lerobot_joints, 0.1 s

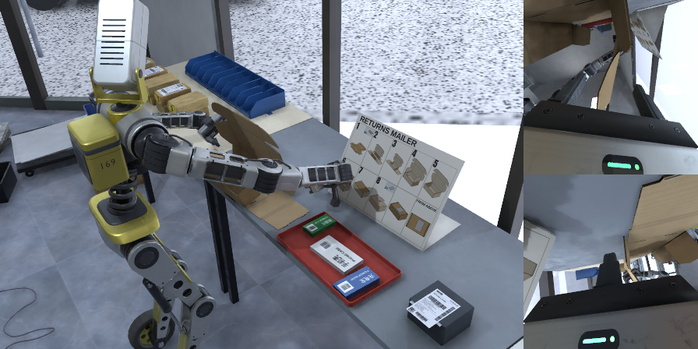R joints 66 32 -82 32 -44 82 -109, 547 -218 857, -7 79 -61, -100 -9 0, 0. L joints 24 42 -34 70 146 -78 51, 447 173 919, 6 -100 6, 91 8 40, 85. Torso joints 436. Base. Camera -350 -1436 1948, 42 71 -57, 83 -55 -7
{"right_j1.pos": 66.0, "right_j2.pos": 31.6, "right_j3.pos": -81.9, "right_j4.pos": 31.9, "right_j5.pos": -44.4, "right_j6.pos": 82.1, "right_j7.pos": -108.7, "right_grip.pos": 0, "left_j1.pos": 24.1, "left_j2.pos": 41.8, "left_j3.pos": -34.2, "left_j4.pos": 70.1, "left_j5.pos": 145.7, "left_j6.pos": -77.8, "left_j7.pos": 51.4, "left_grip.pos": 78, "t1.pos": 436.0, "forward.pos": 0.0, "left.pos": 0.0, "turn_left.pos": 0.0}

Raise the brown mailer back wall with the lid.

{"right_j1.pos": 66.1, "right_j2.pos": 31.8, "right_j3.pos": -81.9, "right_j4.pos": 32.2, "right_j5.pos": -44.5, "right_j6.pos": 82.0, "right_j7.pos": -108.5, "right_grip.pos": 0, "left_j1.pos": 24.3, "left_j2.pos": 38.8, "left_j3.pos": -33.3, "left_j4.pos": 71.8, "left_j5.pos": 142.6, "left_j6.pos": -74.8, "left_j7.pos": 58.3, "left_grip.pos": 71, "t1.pos": 435.4, "forward.pos": 0.0, "left.pos": 0.0, "turn_left.pos": 0.0}
